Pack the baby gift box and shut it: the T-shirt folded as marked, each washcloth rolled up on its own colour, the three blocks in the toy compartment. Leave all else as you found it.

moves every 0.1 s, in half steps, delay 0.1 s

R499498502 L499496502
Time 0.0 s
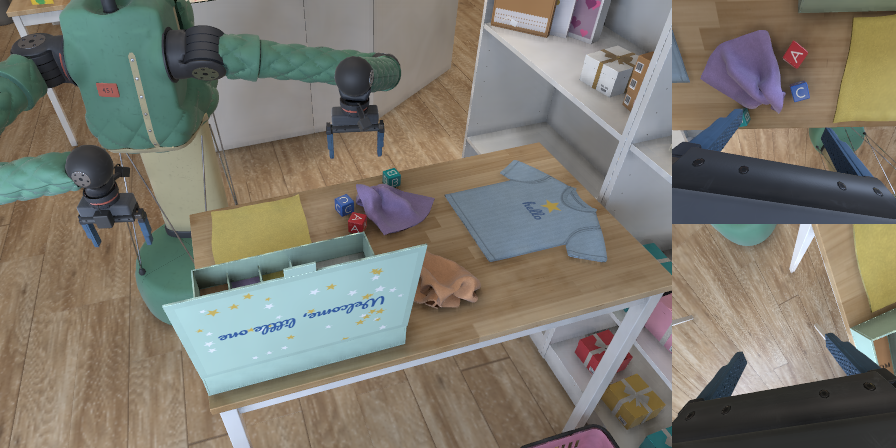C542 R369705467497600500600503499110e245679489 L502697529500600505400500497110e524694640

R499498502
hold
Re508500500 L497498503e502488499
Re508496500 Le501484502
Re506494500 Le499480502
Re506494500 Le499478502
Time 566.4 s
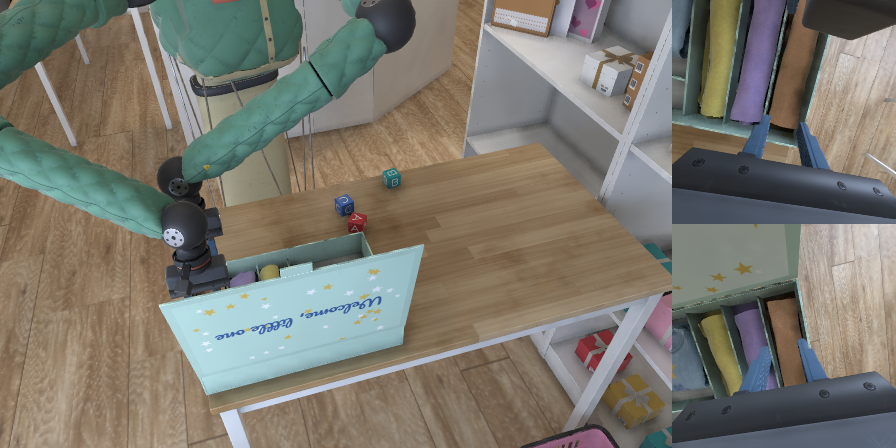C542 R422707412509597479403503475038e312606465 L417710448505598483404500472037e516597506

hold
R501496504
hold
R500494506
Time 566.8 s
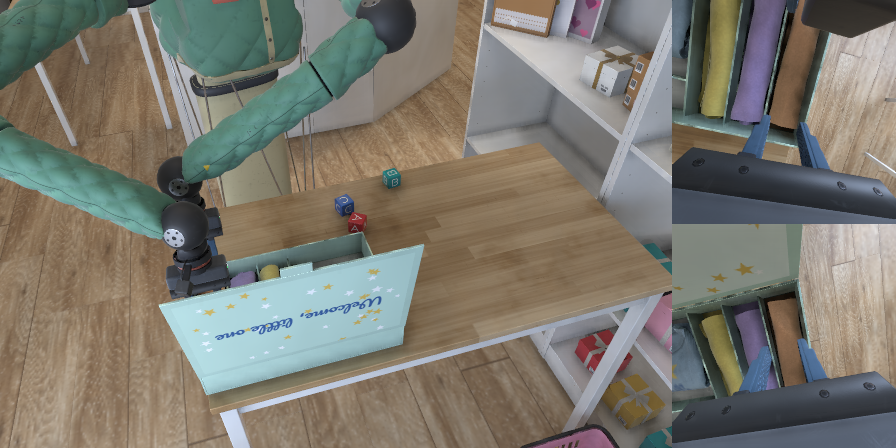C542 R422707412508598480403503475038e312606465 L417710448505598483404500472037e516597506

R500494506
hold
hold
hold
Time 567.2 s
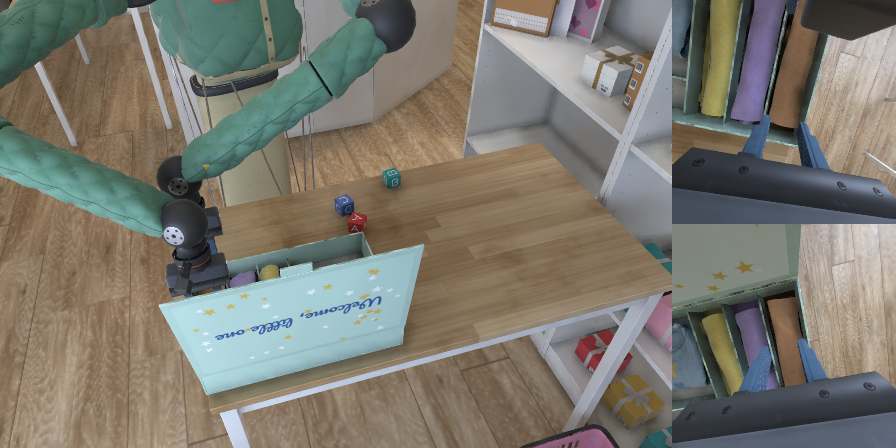C542 R422706412508597479403503475038e311606465 L417710448505598483404500472037e516597506

L522490521501506502500
L544484540502510501504
L559482546504512501500e557488517
L559482548504514501500e555486520
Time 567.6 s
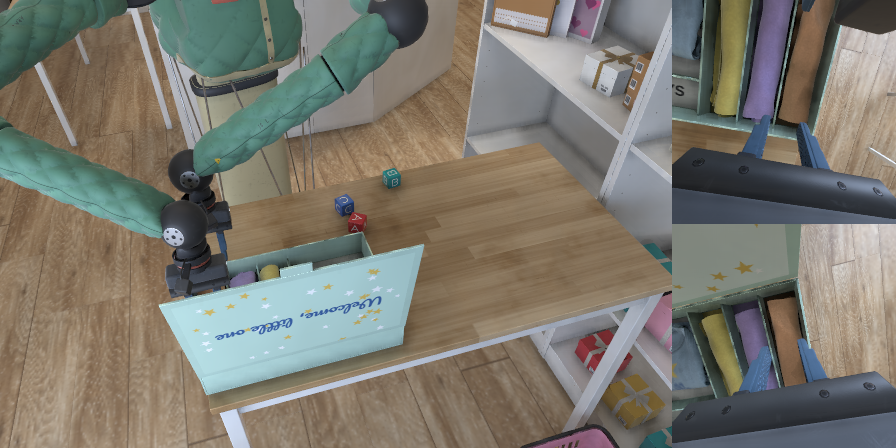C542 R422707412508598479403503475038e312606465 L423709453504599484403500477037e522596507

L559486548504514501500e556490522
L559492548506512500504e556496524
L563492549506512500500e557496526
R501494502 L566492552504512501500e562494530
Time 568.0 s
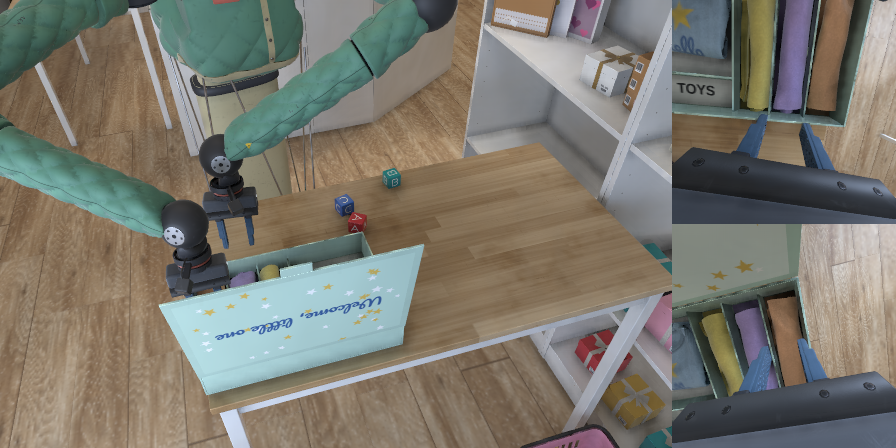C542 R422706412508598479403503475038e311606465 L436706463502599487401500486045e536591513

L573496554506514500500e568496535
L580498555508516500505e569496539
L585498557506518498500e566492542
L588502561506518498500e569494547
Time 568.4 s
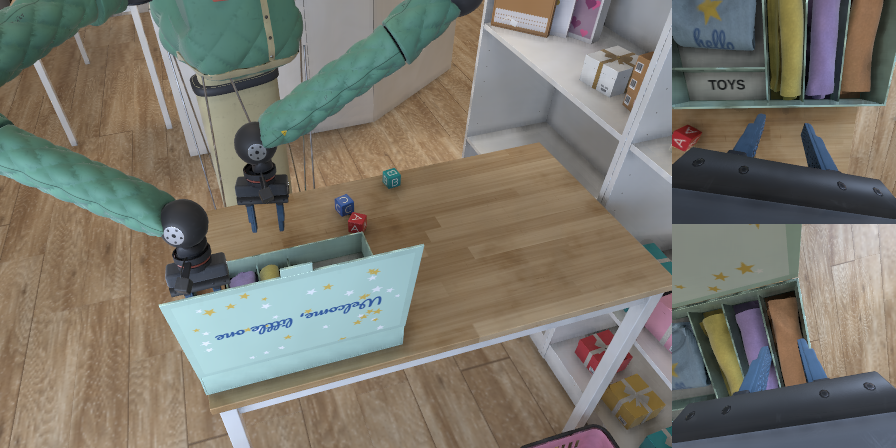C542 R422706412508598479403503475038e311605465 L452706474500600491400500498050e551587521

L590504562508518500500e573496552
L592506561508516500505e571494555
L590508562508516498500e565498554
L587508557506518498500e559500554
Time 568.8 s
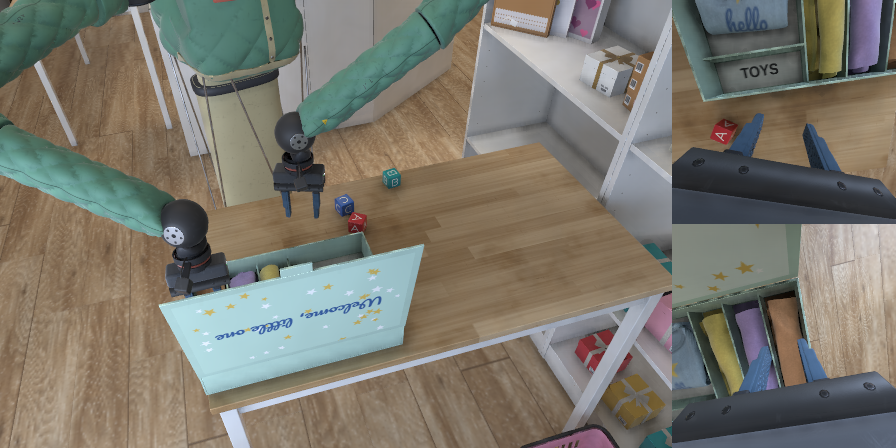C542 R422706412508598479403503475038e311605465 L472707486500600496401500511055e567584533

L574508548506518498500e546500545
L564510542508516498506
L554512537506514498500e543526542
L546516531504510499500e543544542
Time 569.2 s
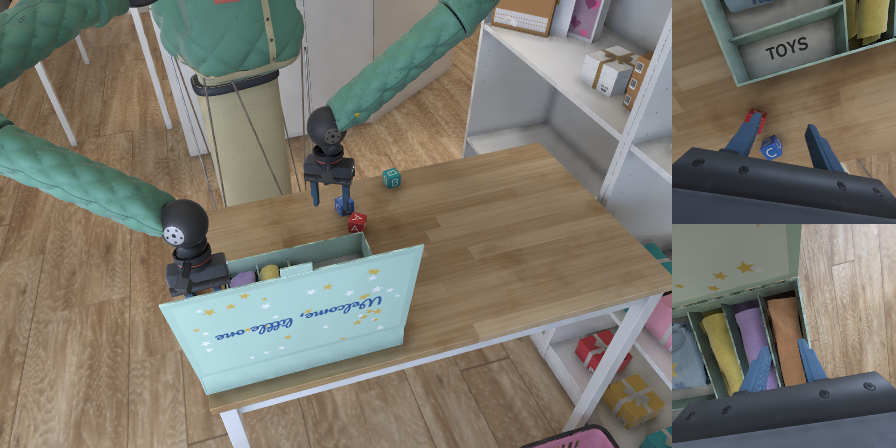C542 R422706412508598479403503475038e311606465 L487710496500600501403500523061e579583544

L544520529502506499500e536542538
L538522525502506499500e524524526
L536526523502506499500
L533528520502506499500e516534520
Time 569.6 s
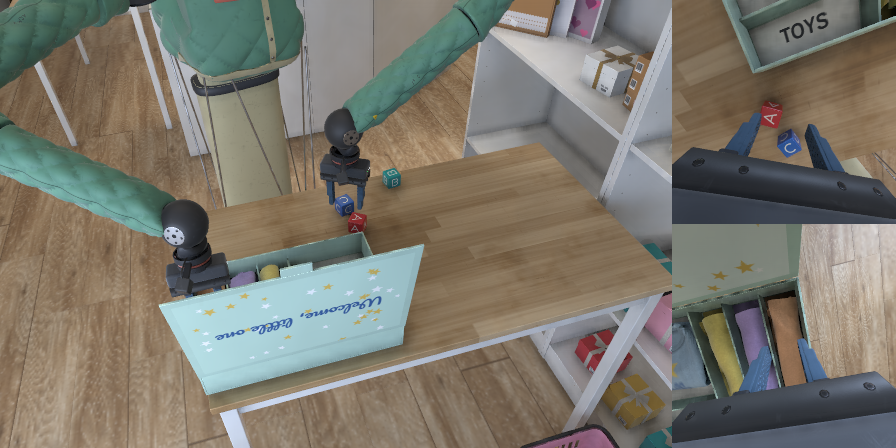C542 R422706412508598479403503475038e311606465 L496715501501600502404500529061e587589553

L526530518502508499500e514538513
L518530514502506499500
L511520509502504499500
L503504503
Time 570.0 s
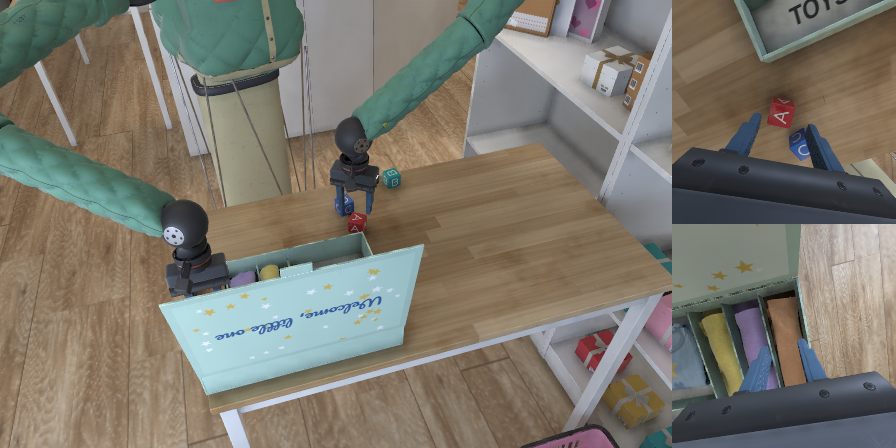C542 R422706412508598479403503475038e311606465 L501722504501600504406500533061e591595557

hold
hold
L501522504e501540502
L504544505500500500496e505572511
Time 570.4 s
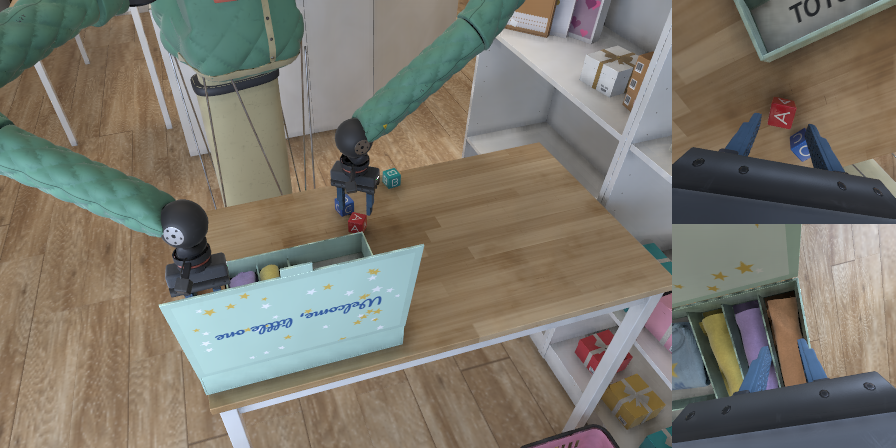C542 R422706412508598479403503475038e311606465 L501722504501600504406500534061e591595557

L504552505e499568504
L503542503
L499530502
L501516502
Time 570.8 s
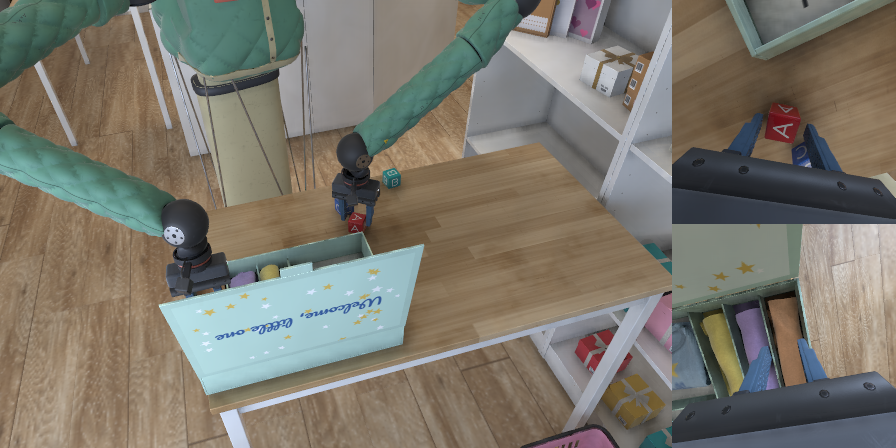C542 R422706412508598479403503475038e311606465 L501733505501600505406500534057e591607559

L499504504
L499500504
hold
L502498501500500500486
hold
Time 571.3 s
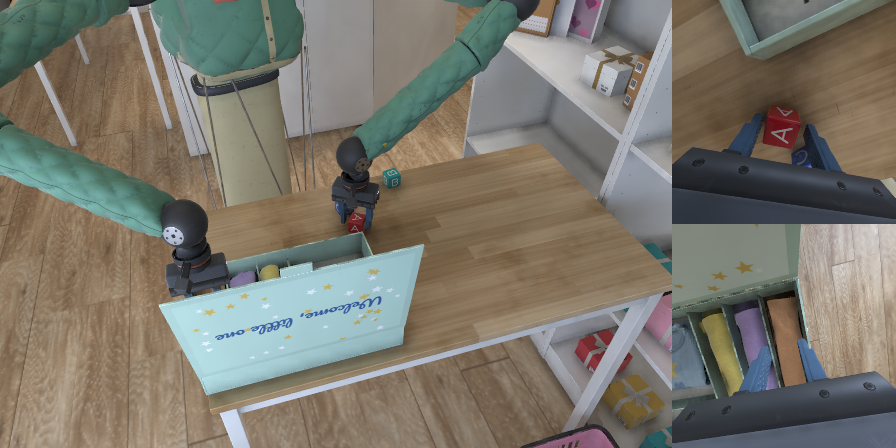C542 R422706412508598479403503475038e311606465 L501734505501600505406500534057e591609559

hold
hold
L499498504498500501487
hold
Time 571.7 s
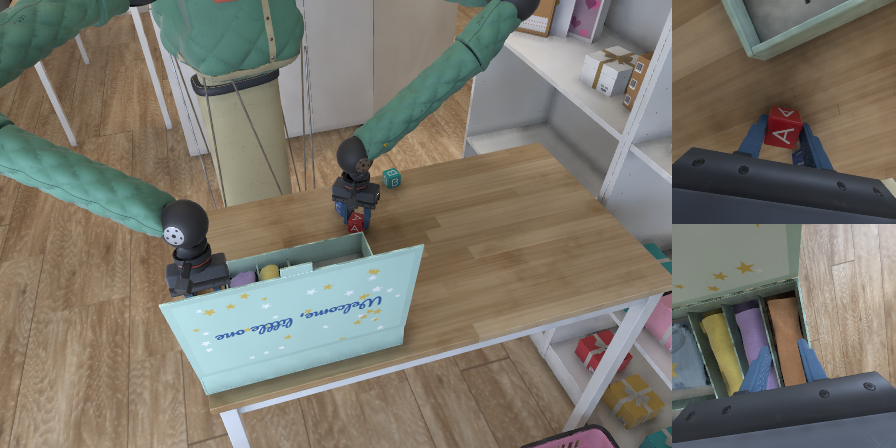C542 R422706412508598479403503475038e311606465 L501734504501600505406500534043e591608559

L501498504
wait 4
L501500502
hold
hold
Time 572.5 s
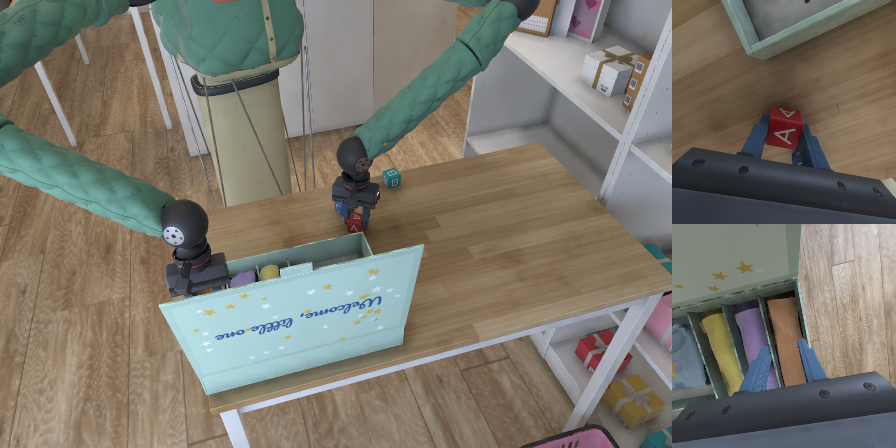C542 R422706412508598479403503475038e311606465 L501734505501600504406500534039e591609559

L500476500500494500500
L502454499500490500500
L501444496500488500500
L498448494500488500500e499476496
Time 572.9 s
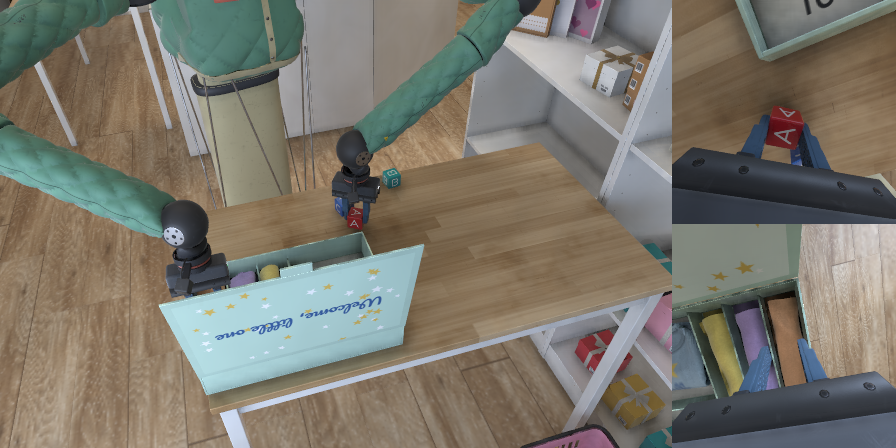C542 R422706412508598480403503475038e311606465 L501728504501600504404500529039e592606560

L495452491500488500500e495476491
L497458488500486500500
L495462481500482500500
L492464471500476500500
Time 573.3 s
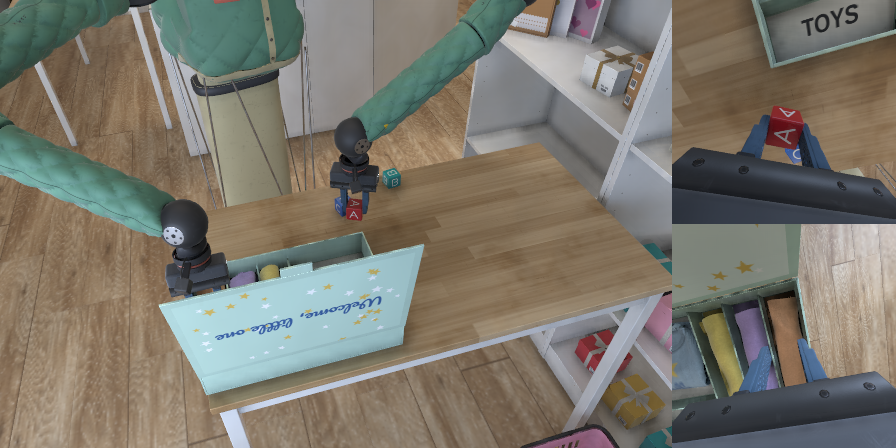C542 R422706412508598479403503475038e311606465 L500719501501600504402500519039e593601560

L490468457500472500500
L489472447500472500500
L489478445500474500500e473498464
L491486446498474501500
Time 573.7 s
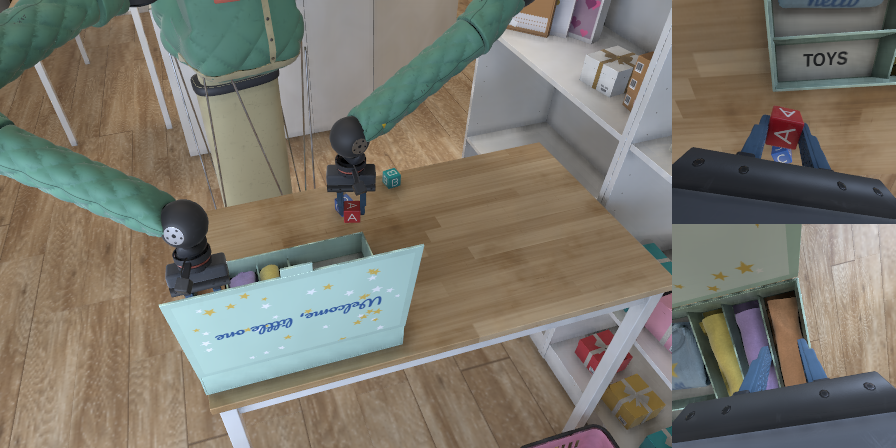C542 R422706412508598479403503475038e311606465 L498713491500600505400500499039e590599556

L493492452498478501500
L494500458498482501500
L496504464500484500500
L497508466500484500500
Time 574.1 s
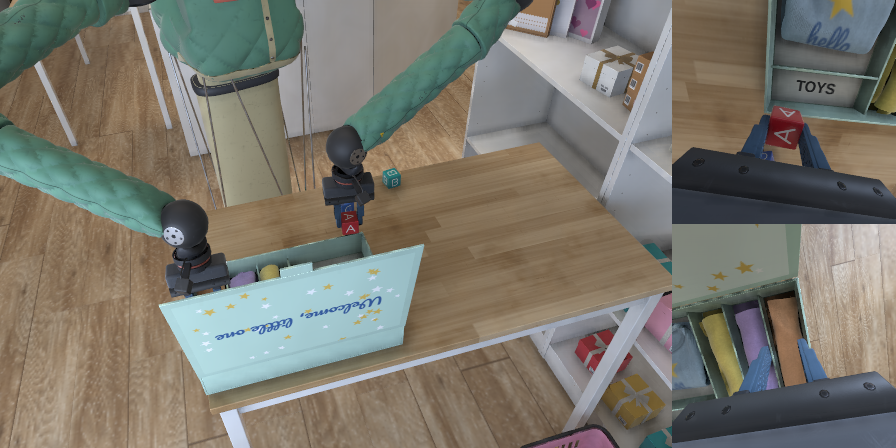C542 R422706412508598479403503475038e311606465 L496712481499600505401500483039e586600551

L497512466498484501500
L496516472498486499500e476518474
L498512486
L499502498500498500500
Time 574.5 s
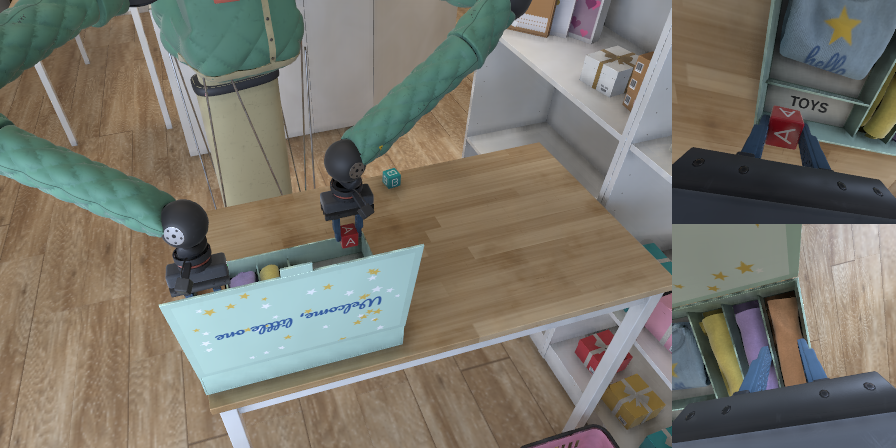C542 R422706412508598479403503475038e311606465 L495716474499600504404500473039e582603547

hold
L501496504
hold
hold
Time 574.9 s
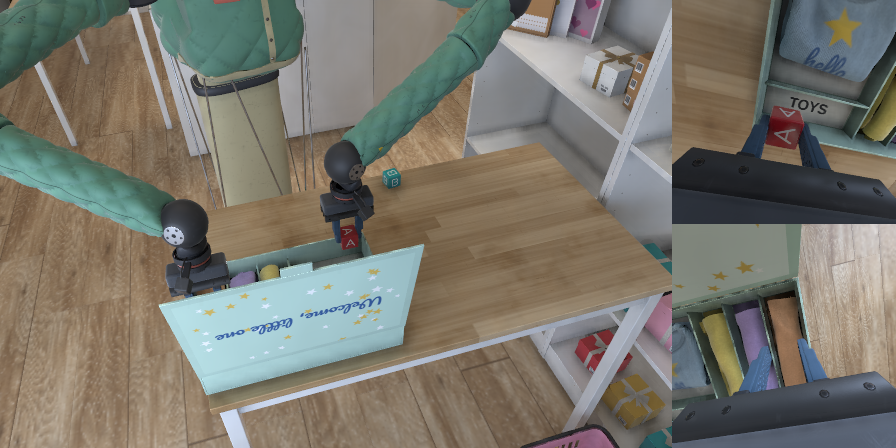C542 R422706412508597479403503475038e311606465 L495716474499600504404500472039e582603546

L502510499
L502522499
L502528501
L502528501
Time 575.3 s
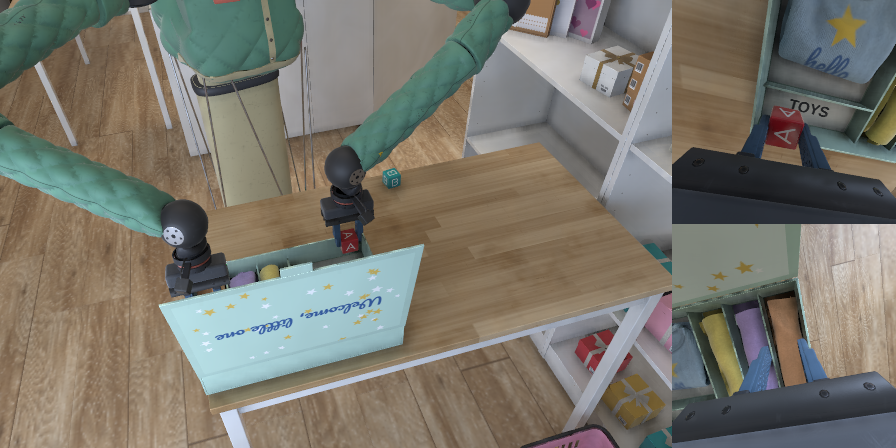C542 R422706412508598479403503475038e311606465 L495719473499600505404500472039e581605546

L502532501
L501538502e484530488
L501540502e481528485
L500536500
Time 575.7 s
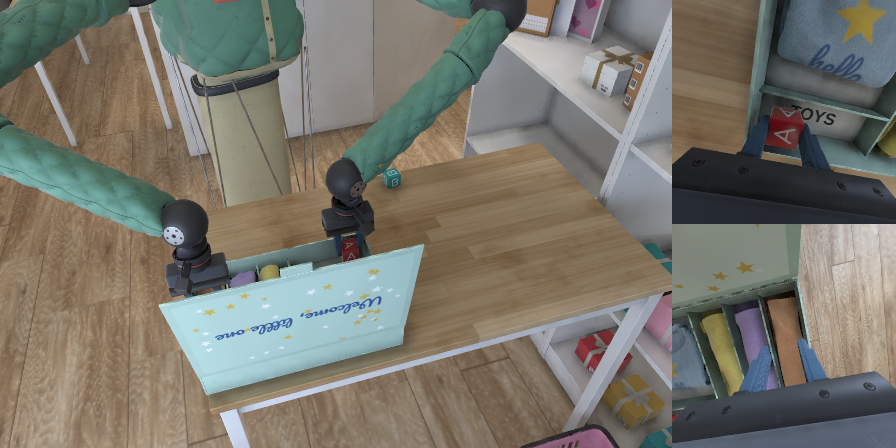C542 R422706412508598479403503475038e311606465 L495727473499600505404500472039e580610545

L499530502
L499518504498500501509
L501508504
L503502503500500500514
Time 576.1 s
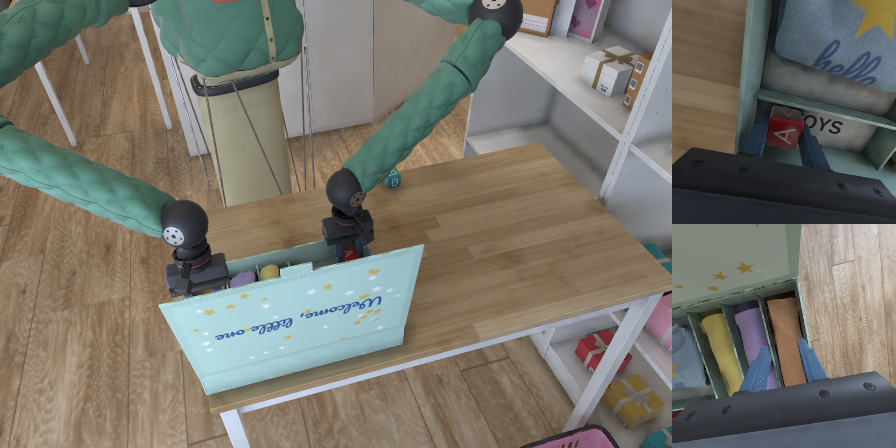C542 R422706412508598479403503475038e311606465 L495733473499600504404500472039e578613544

L501500504500500500506
L501498502
hold
hold
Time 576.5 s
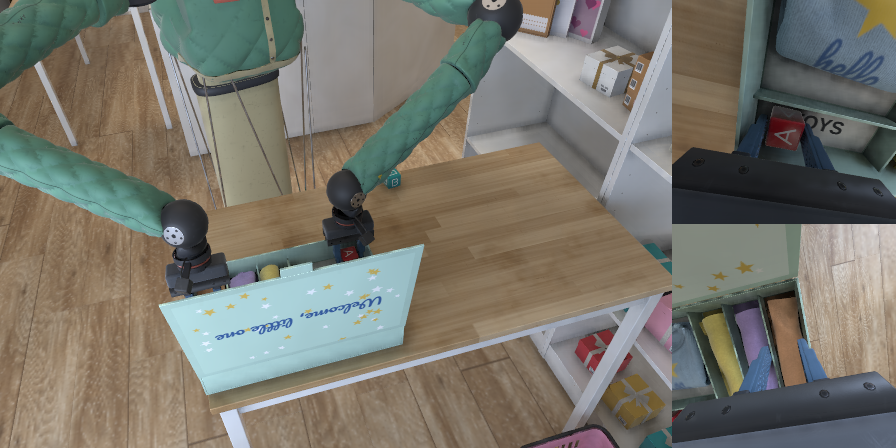C542 R422706412508598479403503475038e311606465 L495734473499600504404500472045e578614544

hold
hold
L501476502
L501456502
L501448504e501476498
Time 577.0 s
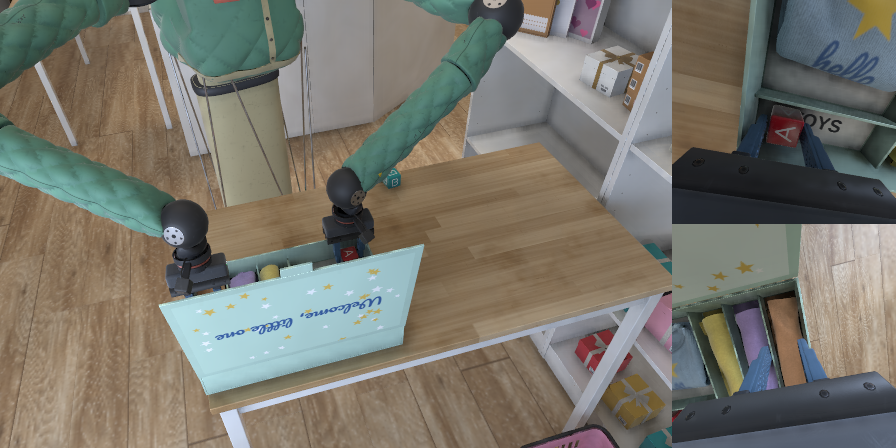C542 R422706412508598479403503475038e311606465 L495731473499600504404500472045e579613544

L502448508e501474498
L504444507
L505442509
L505448517
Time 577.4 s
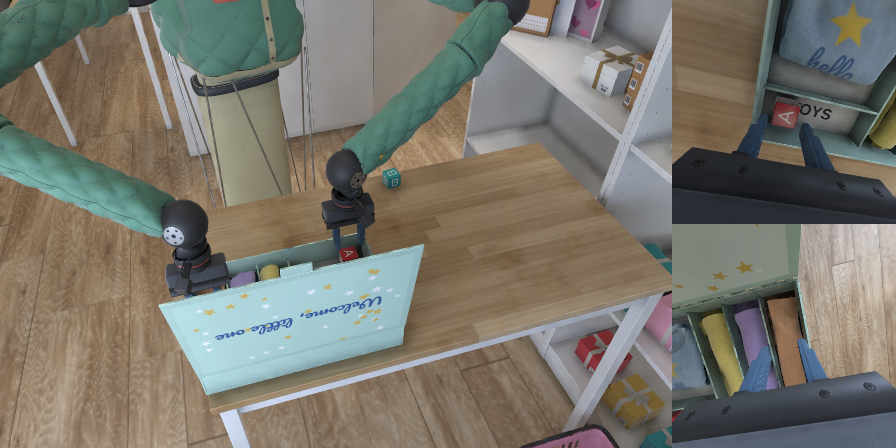C542 R422706412508598479403503475038e311606465 L496720473499600504404500472045e581606546

L505456526
L510474535500498500500
L516490541500496500500e513494515
L521496554502494499500
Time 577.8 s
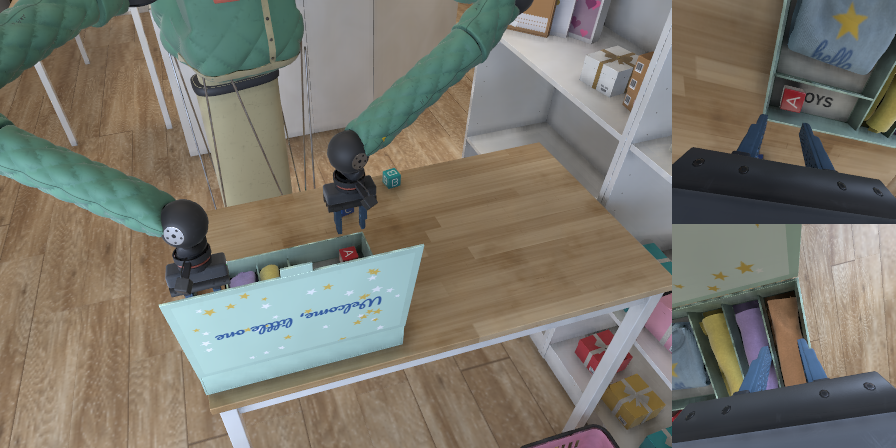C542 R422706412508598479403503475038e311606465 L497712479499600504404500471045e585601550

L525494568500494500517
L529496581500496500500
L533496588500496500500
L534498590500496500500e537500558
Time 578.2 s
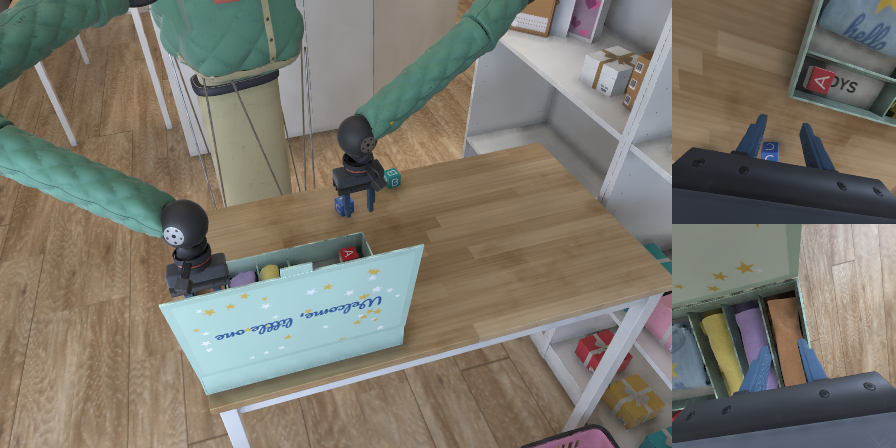C542 R422706412508598479403503475038e311606465 L503712494499600504405500468057e592600560

L535498596502496499500e539498564
L537496596502496499500e538496568
L536494592500494500500e538502575
L534498586500494500500e532502570
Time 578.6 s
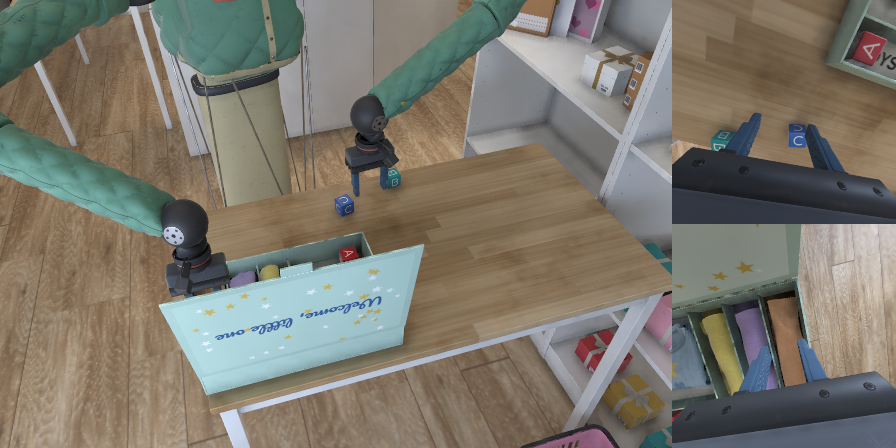C542 R422706412508598479403503475038e311606465 L511711514499600504406500465062e602598575

L533502580e527504565
L530502570500496500500e523500560
L527506567e521508561
L527512565e519512559
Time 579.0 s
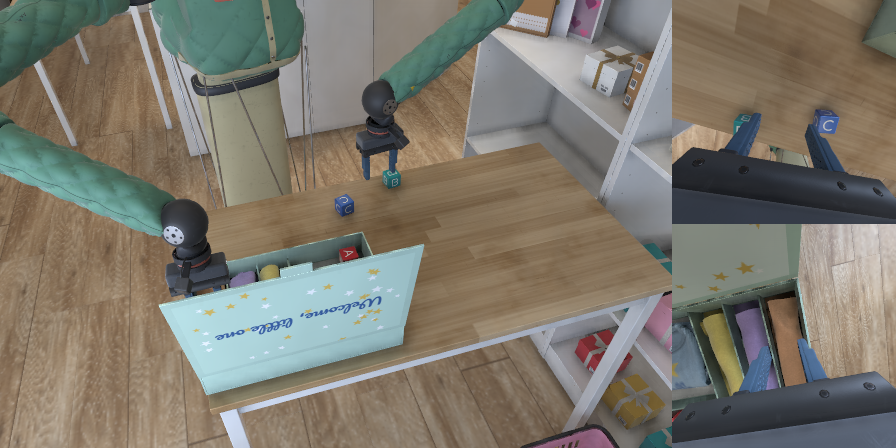C542 R422706412508598479403503475038e311606465 L517712530498600503408500461062e609598592

L526520563502498499500e518530565
L525524559e515542568
L527528559500498500500
L524528556500498500500
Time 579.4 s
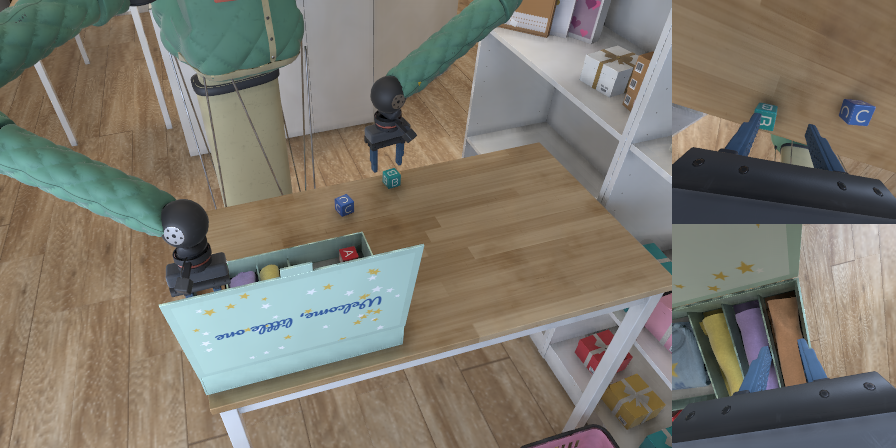C542 R422706412508598479403503475038e311606465 L523717543498600504408500460062e613604608

L519530553500498500500
L512520534500498500500
hold
hold
